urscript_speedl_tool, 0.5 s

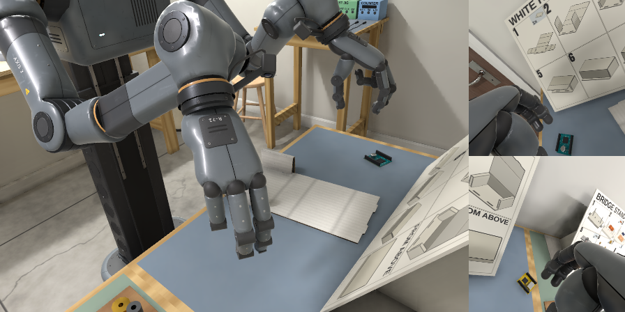R -12 278 302, 1 100 -3, 24 -3 -97, 52, tips 16 13 124, 27 81 125, 6 81 125, -13 40 66. L 220 280 622, 0 100 0, -93 0 36, 49, tips 17 -14 124, 27 -79 125, 6 -80 125, -13 -40 67. Base. Camera 418, -4 52 85, 100 8 0

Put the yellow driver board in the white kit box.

speedl(in_tool([-0.004, 0.164, 0.096, 0.08, -0.02, 0.41]), a=5) # right
rq_move(94) # right
set_thumb([0.000, -0.007, 0.000]) # right
set_index([0.000, 0.007, 0.000]) # right
set_middle([0.000, 0.007, 0.000]) # right
set_ring([0.000, 0.000, 0.000]) # right
speedl(in_tool([-0.031, -0.086, 0.028, -0.01, 0.01, -1.60]), a=5) # left
rq_move(104) # left
set_thumb([0.000, 0.006, 0.000]) # left
set_index([0.001, -0.008, 0.000]) # left
set_middle([0.000, -0.008, 0.000]) # left
set_ring([0.000, 0.000, 0.000]) # left
set_base([0.000, 0.000, 0.000])
